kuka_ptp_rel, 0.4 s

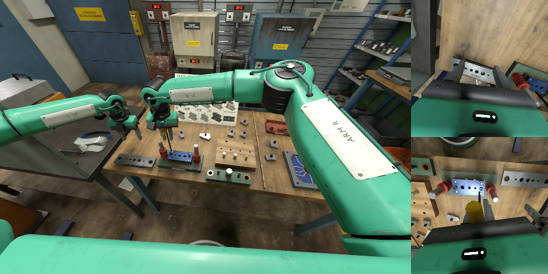R joints 102 -9 -103 74 -74 78 71, 541 192 181, 0 1 -100, -15 99 1, 19. L joints 94 61 -103 97 -89 80 -140, 592 398 114, -1 0 -100, 8 -100 0, 68. Torso joints 678. Base. Head 3 46. Camera 137 8 610, 69 3 -72, 5 -100 0

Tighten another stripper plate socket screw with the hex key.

R: PTP_REL {A1 -1.36, A2 3.16, A3 3.10, A4 3.32, A5 -2.75, A6 2.63, A7 -41.50}
R: GRIP(11.3)
